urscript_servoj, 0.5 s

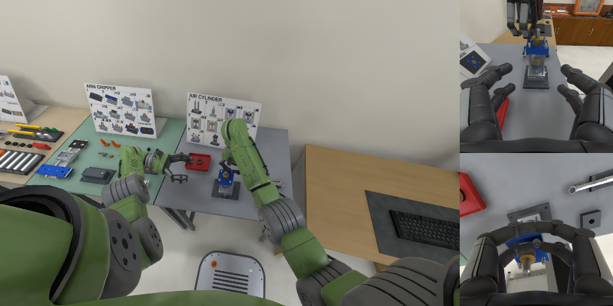R joints -31 5 59 41 132 132 -93, 500 53 156, 0 0 -100, -26 -97 0, 0, tips 18 -5 129, 18 4 129, -18 12 131, -18 -11 131. L joints 39 16 46 7 135 -165 42, 461 259 160, 0 -97 -26, -100 0 0, 72, tips 18 44 147, 18 -44 147, -18 -43 147, -18 44 146. Torso joints 808. Base. Camera 106 13 825, 58 8 -81, 14 -99 0
servoj([-0.5369, 0.0896, 1.0273, 0.7112, 2.3002, 2.3020, -1.6149]) # right
rq_move(255) # right
set_thumb([0.018, -0.005, 0.129]) # right
set_index([0.018, 0.004, 0.129]) # right
set_middle([-0.018, 0.012, 0.131]) # right
set_ring([-0.018, -0.011, 0.131]) # right
servoj([0.6733, 0.2768, 0.8097, 0.1274, 2.3480, -2.8824, 0.7263]) # left
rq_move(109) # left
set_thumb([0.018, 0.044, 0.147]) # left
set_index([0.018, -0.044, 0.147]) # left
set_middle([-0.018, -0.043, 0.147]) # left
set_ring([-0.018, 0.044, 0.146]) # left
set_torso([0.808])
set_base([0.000, 0.000, 0.0000])

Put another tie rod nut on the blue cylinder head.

servoj([-0.5346, 0.0949, 1.0153, 0.7122, 2.3049, 2.2944, -1.5988]) # right
set_thumb([0.018, 0.013, 0.114]) # right
set_index([0.018, -0.023, 0.104]) # right
set_middle([-0.018, -0.020, 0.104]) # right
set_ring([-0.018, 0.021, 0.104]) # right
servoj([0.6723, 0.2779, 0.8068, 0.1301, 2.3467, -2.8804, 0.7260]) # left
rq_move(110) # left
set_middle([-0.018, -0.044, 0.147]) # left
set_ring([-0.018, 0.044, 0.147]) # left
set_base([0.000, 0.000, 0.0002])
